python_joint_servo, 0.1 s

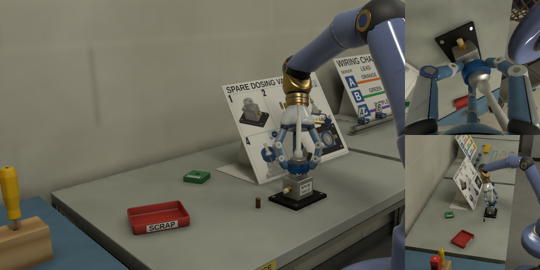R joints 55 33 14 84 4 86 -153, 386 -266 89, -15 40 -90, -32 84 43, 49, tips 0 -27 145, 32 16 146, -30 17 146. Torso joints 456. Camera 57 733 443, 50 -83 -25, -86 -51 -4
arm.servo_j([0.956, 0.579, 0.244, 1.474, 0.069, 1.500, -2.676])
arm.gripper.move(0.049)
arm.move_thumb(0.000, -0.027, 0.145)
arm.move_index(0.032, 0.016, 0.146)
arm.move_middle(-0.030, 0.017, 0.146)
torso.move(0.456)

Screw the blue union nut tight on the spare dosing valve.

arm.servo_j([1.012, 0.482, 0.179, 1.624, 0.247, 1.350, -2.397])
arm.gripper.move(0.034)
arm.move_thumb(0.000, -0.017, 0.141)
arm.move_index(0.009, 0.006, 0.138)
arm.move_middle(-0.009, 0.006, 0.138)
